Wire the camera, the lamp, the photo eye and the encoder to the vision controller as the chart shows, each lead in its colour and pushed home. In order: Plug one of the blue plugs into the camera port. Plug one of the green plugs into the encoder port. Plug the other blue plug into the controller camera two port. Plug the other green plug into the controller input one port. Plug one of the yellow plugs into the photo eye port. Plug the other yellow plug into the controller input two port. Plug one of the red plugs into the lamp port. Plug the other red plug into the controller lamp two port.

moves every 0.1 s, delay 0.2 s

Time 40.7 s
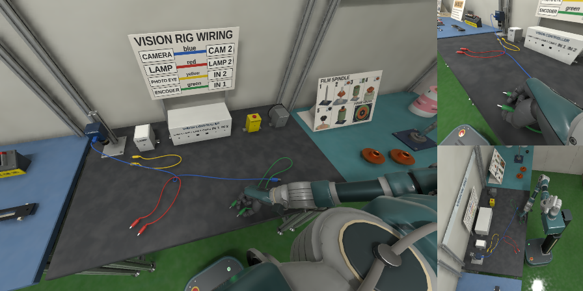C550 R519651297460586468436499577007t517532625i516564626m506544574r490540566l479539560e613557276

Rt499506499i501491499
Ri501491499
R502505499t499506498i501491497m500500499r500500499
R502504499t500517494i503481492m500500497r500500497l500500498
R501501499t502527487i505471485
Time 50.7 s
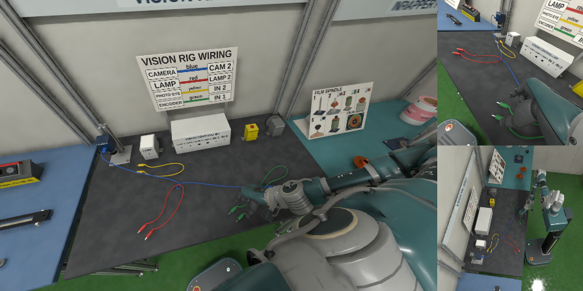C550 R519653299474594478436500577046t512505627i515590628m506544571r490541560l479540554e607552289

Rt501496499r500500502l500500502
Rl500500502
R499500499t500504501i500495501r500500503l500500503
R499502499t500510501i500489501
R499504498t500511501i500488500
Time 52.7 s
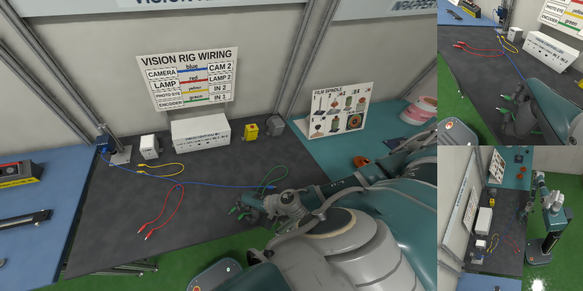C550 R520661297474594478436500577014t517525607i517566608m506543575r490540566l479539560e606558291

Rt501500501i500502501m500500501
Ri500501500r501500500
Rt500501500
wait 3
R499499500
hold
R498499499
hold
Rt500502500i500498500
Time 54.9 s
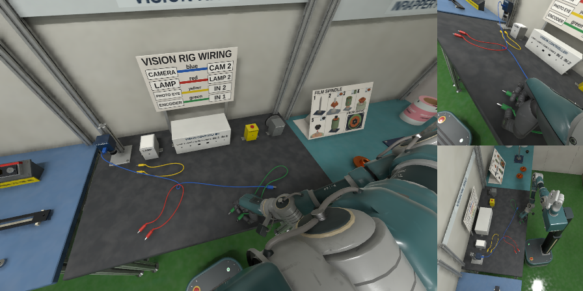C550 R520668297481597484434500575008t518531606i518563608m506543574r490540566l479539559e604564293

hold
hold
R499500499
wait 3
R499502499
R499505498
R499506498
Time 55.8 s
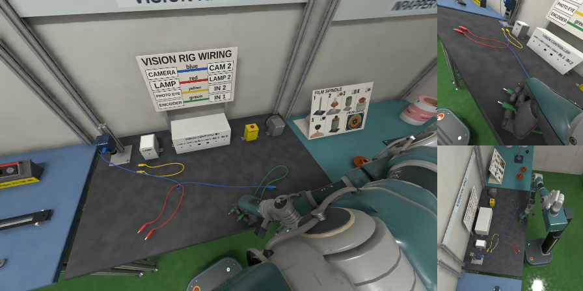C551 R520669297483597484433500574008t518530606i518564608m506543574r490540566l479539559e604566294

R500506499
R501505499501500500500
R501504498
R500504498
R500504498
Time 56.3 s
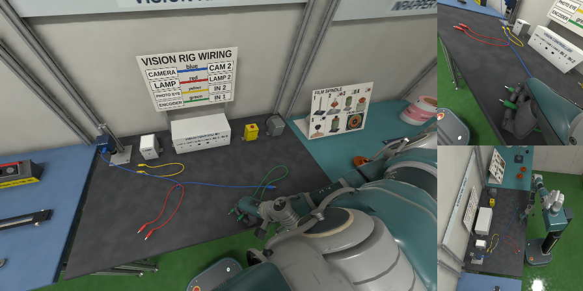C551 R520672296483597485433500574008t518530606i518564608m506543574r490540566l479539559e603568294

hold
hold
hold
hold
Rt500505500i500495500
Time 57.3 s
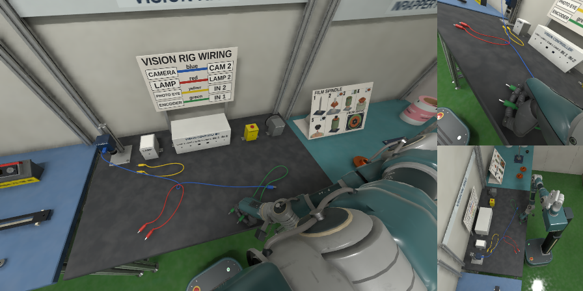C550 R521674296483597485433500574002t518534606i518560608m506543574r490540566l479539559e603569294

Rt500502498m500500497r500500497l500500497
Rt500504499i500497499m500500497l501500497
Rt500502499i500498500m500500497r500500497
R498497500m500500497r500500497l500501498
R498494500m500500497
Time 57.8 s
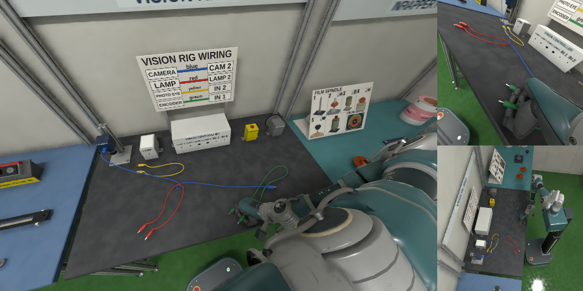C551 R521674296483597485433500574001t518534606i518558607m506544571r490540563l479539557e603569294

R498492500r500501498
R499491499
R499490499
R499491499
R499494499
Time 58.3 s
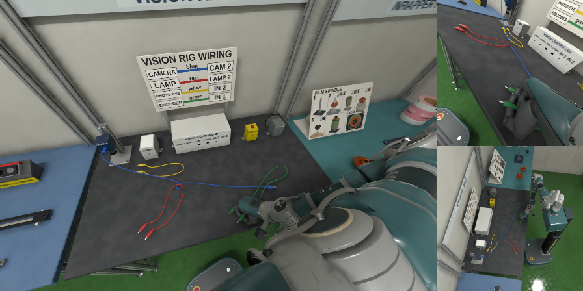C551 R520671296483597485433500574001t518534606i518558608m506544568r490541560l479540555e604567294

hold
hold
hold
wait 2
Re503500496
hold
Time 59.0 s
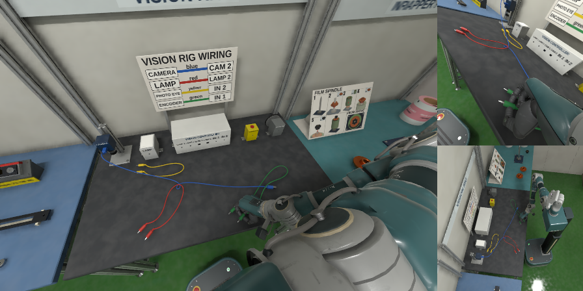C551 R520669296483597485433500574001t518534606i518558608m506544568r490541560l479540555e604565293

hold
Re502500496
hold
Re503501494
hold
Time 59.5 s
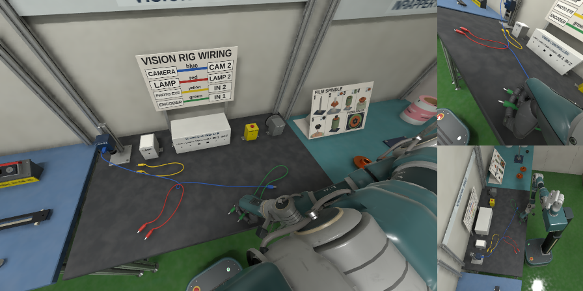C551 R520668296483597485433499574001t518534606i518558608m506544568r490541560l479540555e605565292

Re503501495
hold
Re503501495
hold
Re503502493
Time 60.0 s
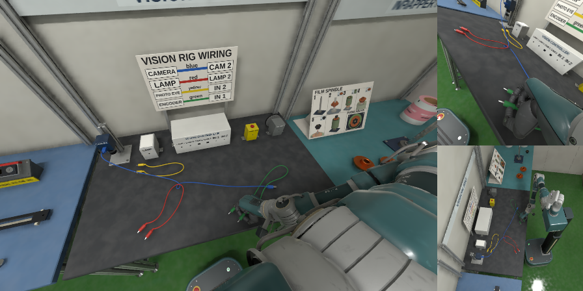C550 R521668296483597485433500574001t518534606i518558608m506544568r490541560l479540555e606566290

Rt501501500r499500500
Re504503491
Re504504489
Rt500502500i500497499e504504488
Re504505487
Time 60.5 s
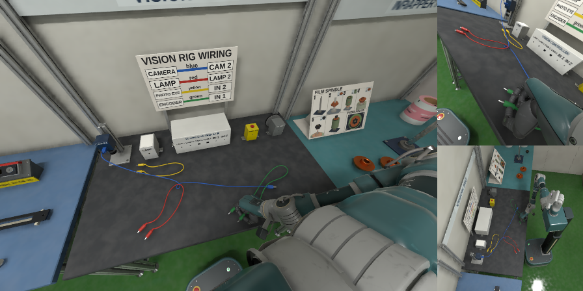C550 R520668296483597485433500574001t518534606i518558608m506544568r490541560l479540555e608567286

Re505506486
Re505507485
Re505507483
Re504508482
Re504508481
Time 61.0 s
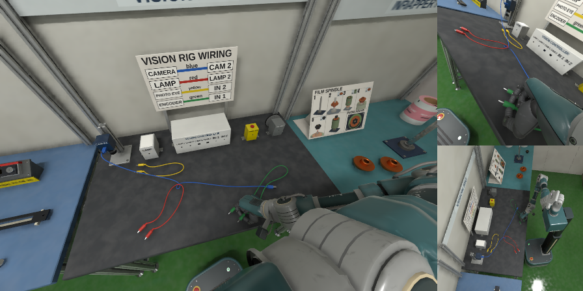C550 R520668296483597485433500574001t518534607i518557608m506543568r490541560l478540555e610570279

Re503509481
Re503508481
Re502509481
Re501509481
Re501509480
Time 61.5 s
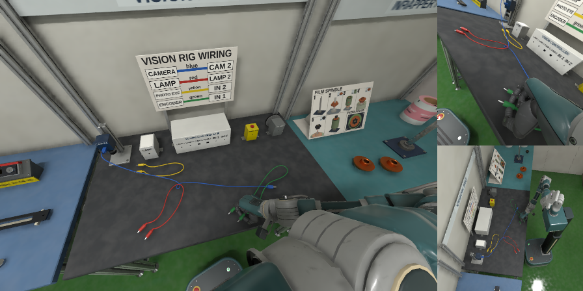C550 R520668296483597485433500574001t518534607i518557608m506543568r490541560l478540555e612575269

Re500510480
R503497503500502500500e501503486
R510493508499504500500
R516489514498506500500e505479502
R521486520497508500500e505486486
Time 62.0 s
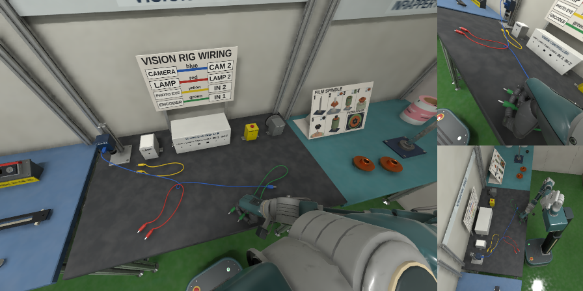C550 R521667297483597485434500575001t518534607i518557608m506543568r490541560l478540555e612580260

R524485522496510501500e502502462
R526486520496511501500e498511454
R526487518496512501500e496509463
R526489519496513501500e497506476
R526491519495514501500e497506482
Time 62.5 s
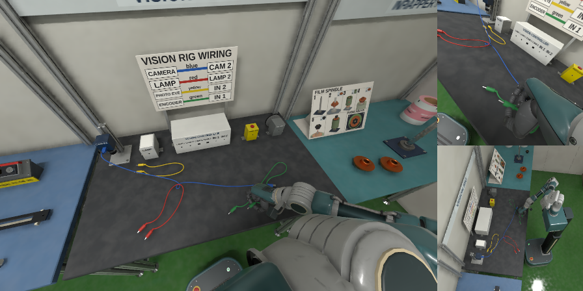C550 R532661306479596482446504584001t518534607i518557608m506543568r490541560l478540555e613578248

R525492519495514501500e494512481
R524492517496514501500e490519480
R524492517496514501500e487524481
R523492516495514501500e488523487
R523493516495514501500
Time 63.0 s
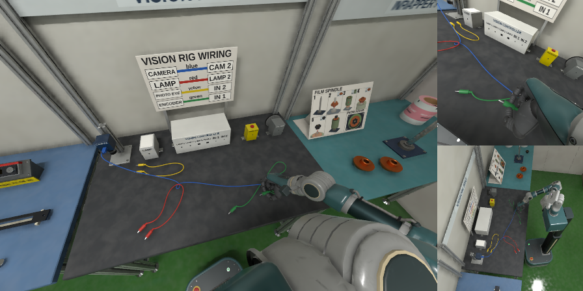C550 R546656316472594481468510594001t518534607i518557608m506543568r490541560l478540555e610583236

R523494516495514500500e497508501
R524494516495514500500e494511501
R523494515495514501500e491517500
R521495514495514501500e489520502
R519496514495514501500e489521504
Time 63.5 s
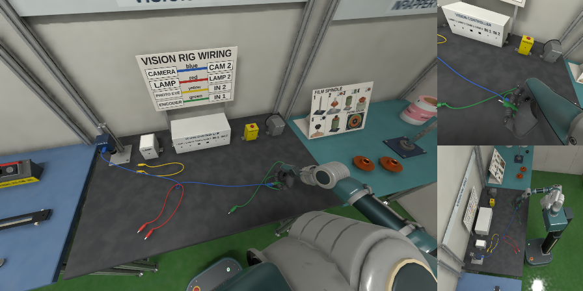C550 R559652324465592480492518598001t518534607i518557608m506543568r490541560l478540555e605592232

R519495515496514501500e491518508
R519496515496514501500
R518496515495514500500
R517497515495514500500
R517497515495514501500t501503498
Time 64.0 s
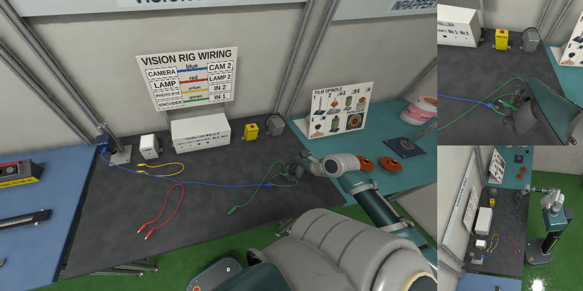C550 R570650332457589483517526595001t518534607i518557608m506543568r490541560l478540555e601600235

R516497515495514501500
R515496515496513501500
R515496515496513501500
R515497514495514501500
R513496514495514500500
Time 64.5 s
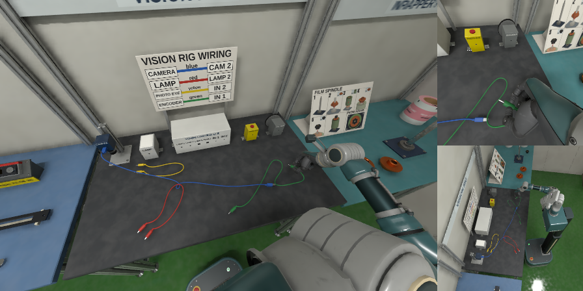C550 R579648340452586486539535585001t518534606i518557608m506543568r490541560l478540555e602601242

R512496515495514500500
R512497516496514501500
R512498515495514501500
R511498515495514501500
R510497516496514501500
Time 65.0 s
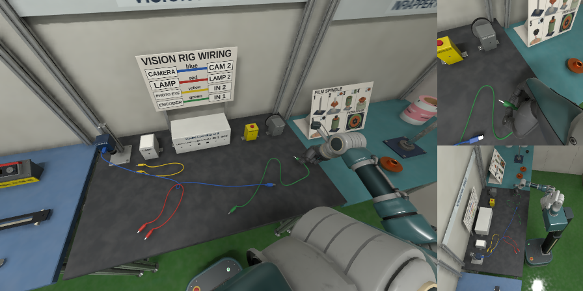C550 R586646348447584492558543569001t519534606i518557608m506543568r490541560l478540555e603600251

R509497517496514501500
R508498517495514501500
R507499517495514501500
R505499518495514500500
R503500520495514500500
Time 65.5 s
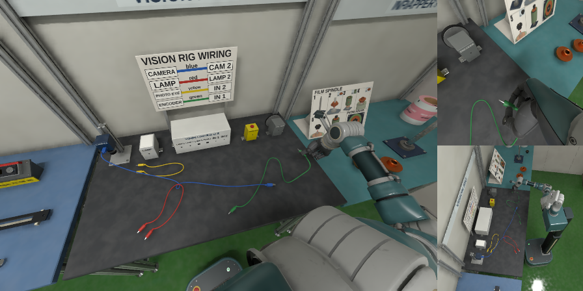C550 R592646357444583498572550549001t519534606i518557608m506543568r490541560l478540555e603598261

R501501523496514501500
R498503528496513501500e495489534
R494505534496513501500
R493506536496513501500
R493506529497510501500
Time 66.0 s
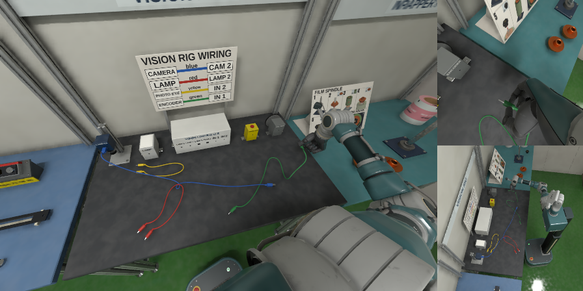C551 R593647369442582505580555525001t519534606i518557608m506543568r490541560l478540555e602594276

R494504519499506500500t500502499i501497498
Rl500500499
R498499500500501500500
Rm500501499
hold
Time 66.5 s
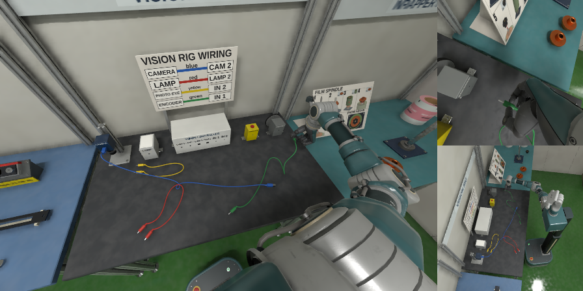C551 R591649382443581510582557510001t518534606i519557608m506543568r490541560l478540555e596592290

Rl501500500
Rm500500501 B502500500
B511497500
B523494500
B531492500
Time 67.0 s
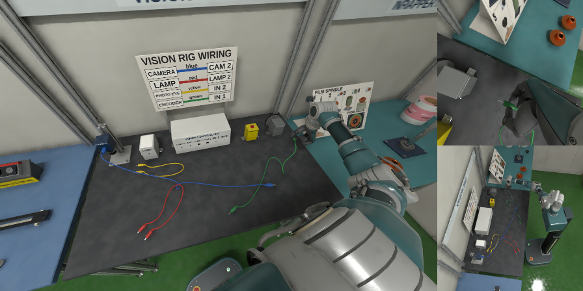C550 R590649382442581510582557510001t518534606i519557608m506544567r490541560l479540554e596592290

B529492500
B517495501
hold
hold
hold
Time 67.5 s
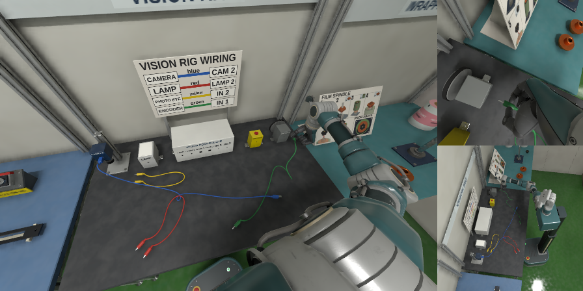C551 R591650381443581509582557509001t518534606i519557608m506544568r490541560l479540554e596592287

hold
R498502502
hold
hold
hold
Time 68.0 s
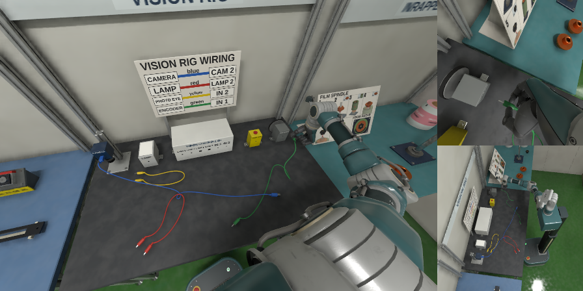C551 R591649382442581510582557510001t518534606i519557608m506544568r490541560l479540554e596592290

hold
hold
R499503499e498504502
R499510499e498511502
R499518498e498519502
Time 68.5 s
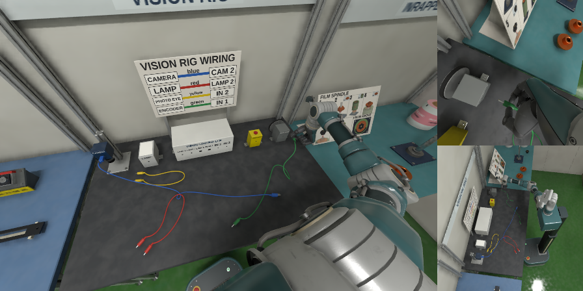C551 R591649382442581510582557510001t518534606i519557608m506544568r490541560l479540554e596592290

R500523498e498523501
R500525498e498523502
R500522498e499521502
R499516498e500519502
R499507498e501514501
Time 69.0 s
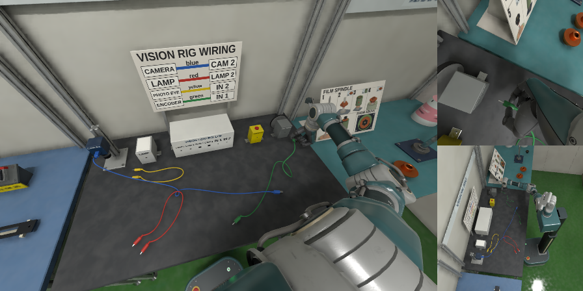C551 R591651382442581510582557510001t518534606i519557608m506544568r490541560l479540554e595592290

hold
hold
hold
hold
R498499502500499500500
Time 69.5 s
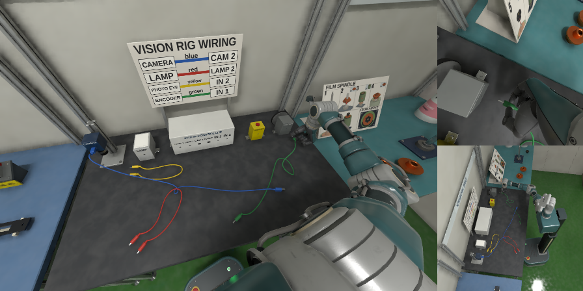C551 R591649382443581510582557510001t518534606i519557608m506544568r490541560l479540554e596592290

R496498505501498500500
R495498508502497500500
R495498510502496500500
R495498511
R496499511
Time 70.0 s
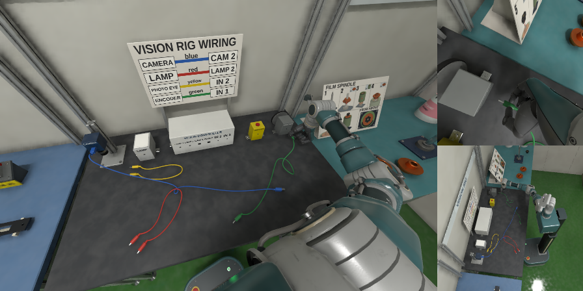C551 R589649385442581509581557513001t518534606i519557608m506544568r490541560l479540554e595593292

R497499509
R498499506
R498499502
hold
hold
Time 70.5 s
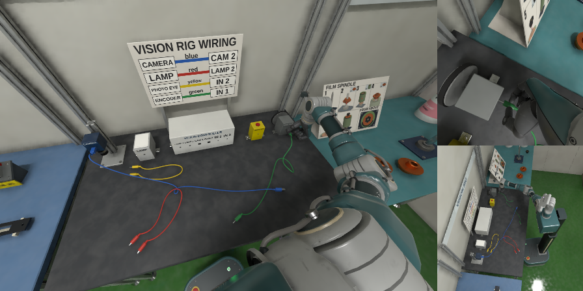C551 R588649390442581508581557515001t518534606i519557608m506544568r490541560l479540554e590593298

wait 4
R500498497
hold
hold
hold
R500500499500499501500
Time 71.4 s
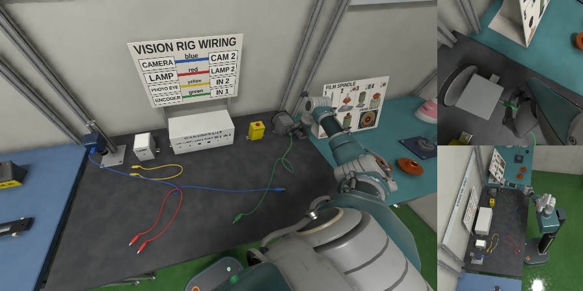C551 R588649390442581509581557515001t518534606i519557608m506544568r490541560l479540554e590593298

R501500500
hold
R500499499
R499499500
R499499501
R498499501
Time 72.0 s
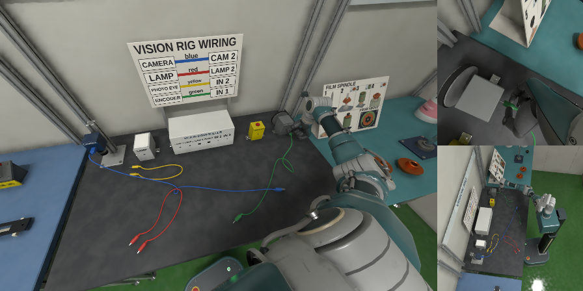C551 R588649391441580508580557515001t518534606i519557608m506544568r490541560l479540554e590593298

R499499500
R499499500
R500498501
hold
hold
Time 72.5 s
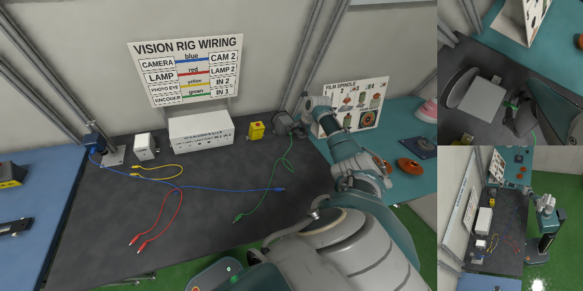C551 R588649392441580508580557515001t518534606i519557608m506544568r490541560l479540554e589593300

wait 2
Rt501503499
Rm500500499
Rt501504499i500496499m500500498r500501499l500501499
Rr500501498
Rt501505498i501495498m500500498
R498499499t502509496i502492495l501500499
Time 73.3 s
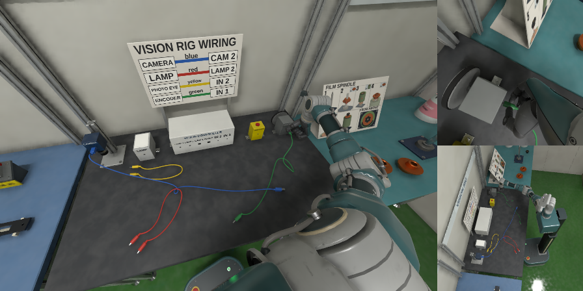C551 R588649393441580508580557515001t518534606i519557608m506544567r490541560l478540554e588593300

Rt502511495i502490494m500500498r500501498
R498499498l500500498
R498498498t502511495i502490494m500501498r500501498
Rl500501499
R499498499t501509496i501490495
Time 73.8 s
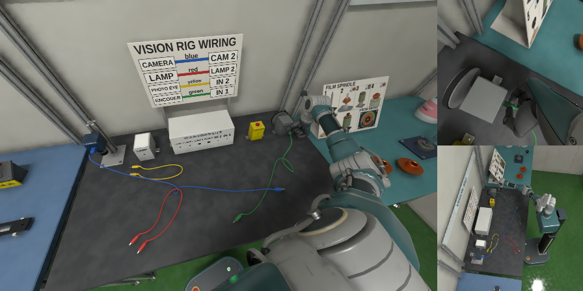C551 R588649393441580508580557516000t518535606i519556608m506544564r490543557l479541552e588593300

R499498501t501510495i500489494
R498498501
R498498501
R497497502i497488492
hold
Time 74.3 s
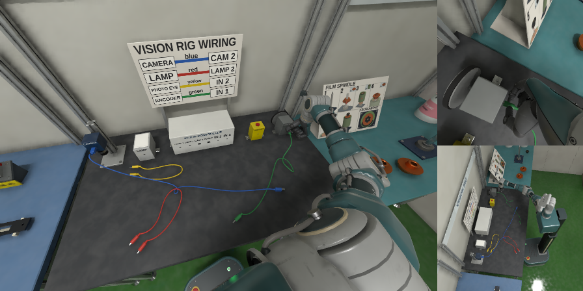C551 R588649393441581508581557515000t518536606i524557609m506545563r490543556l478542551e588593301

R497497501
Rt504510495i497487491
hold
hold
Rt504509495i502491494
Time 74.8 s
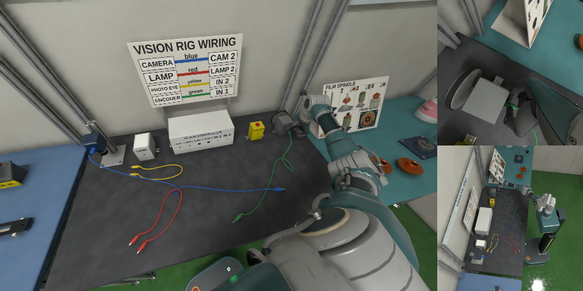C551 R587649394441580508581557515000t517536606i522557609m506545563r490543556l478542551e587593301

Rt504511495i502490494
hold
Rt504513493i503488492
Rt504516492i503486491
R500500499t504516491i503486490
R500500500
R499500501i503485490
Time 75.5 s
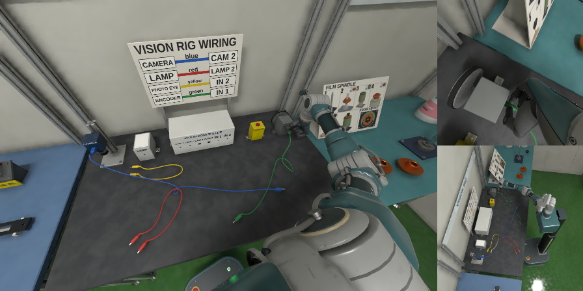C551 R587648394441580508580557516000t518535606i518556608m506545563r490543556l478542551e587593301

R499500502
R499500502
R499500503
R498500503
R498500503
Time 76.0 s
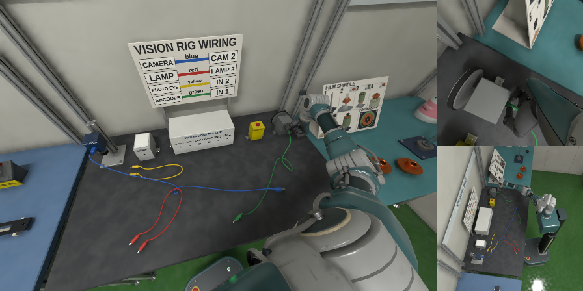C550 R587649395441580508580557516000t518535606i519556608m506545563r490543556l478542551e587593303

R498499503
R498499503
hold
hold
hold
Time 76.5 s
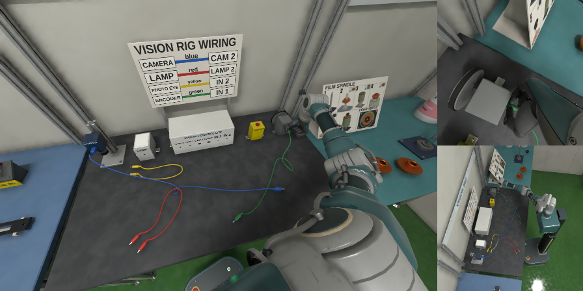C550 R587649396441581508581557516000t517535606i519556608m506545563r490543556l478542551e586593304

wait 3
R498498503
R497498503
R497498504
R497499504
R497499504
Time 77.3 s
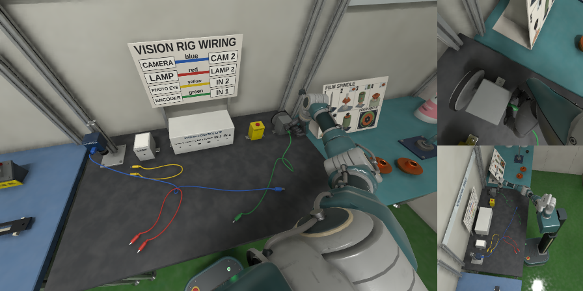C550 R587648396441581508581557515000t517536606i519556608m506545563r490543556l478542551e585593304

hold
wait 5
R498498501
R499498499
R499499498
R499499497
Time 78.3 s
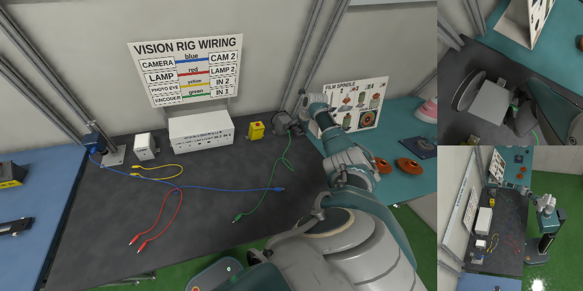C550 R587648396441580508581557515000t517536606i519556608m506545563r490543556l478542551e585592305

R499498496
R500498496
hold
hold
hold
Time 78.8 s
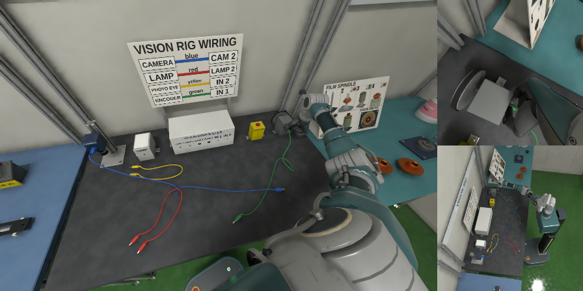C551 R587648395441580508580557516000t519536606i519556608m506545563r490543556l478542551e586592303

hold
hold
R500499496
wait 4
Rt502508496i501492495
Rt499500500i500499500
R500499496t500499500i500501500
Rt500498500i500502500
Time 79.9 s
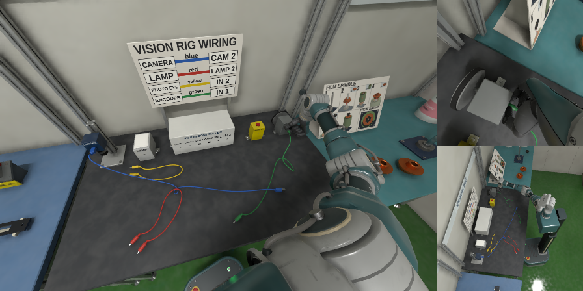C551 R587648395441580508580557516000t519535606i518556608m506545563r490543556l478542551e586592302

Rt500498500i500502500
Rt500497501i500503500
Rt499492501i499509499m500499504r500498503l501498502
Rt498493501m500500506r500499503l500499502
Rt498496500m500500506r500498507l501498505
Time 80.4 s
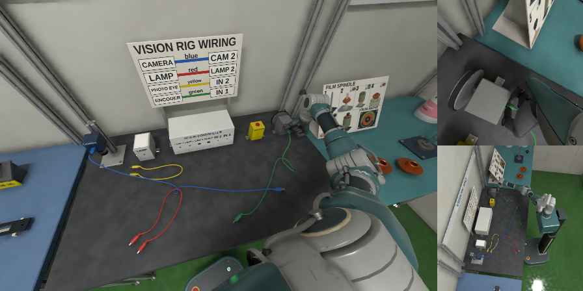C551 R587648395441580508580557515006t519532607i518560608m506545563r490543556l478542551e587593302

Rt499500499m500500506l500500504
R503495497m500499505r500500504l500499503
R509488496m500499504r500500502l500500502
R514479490r500500502l500500502
R515470483
